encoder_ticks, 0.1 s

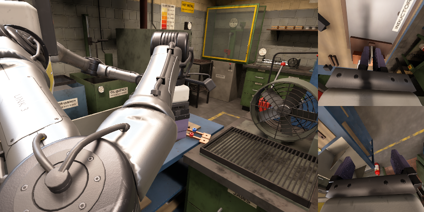R joints 38 72 -25 135 89 -110 54, 347 -357 298, 0 0 -100, 0 -100 0, 94. L joints 54 47 -71 92 66 -82 62, 529 294 67, 0 -1 -100, -34 94 -1, 14. Torso joints 428. Base. Camera 148 -725 510, 40 84 -37, 91 -42 3
2475,2865,1764,3580,3063,797,2662,94,2666,2584,1241,3091,2802,1111,2750,14,428,0,0,2048

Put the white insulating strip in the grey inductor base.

2475,2865,1764,3580,3063,797,2662,94,2666,2584,1241,3092,2802,1111,2751,15,428,0,0,2048
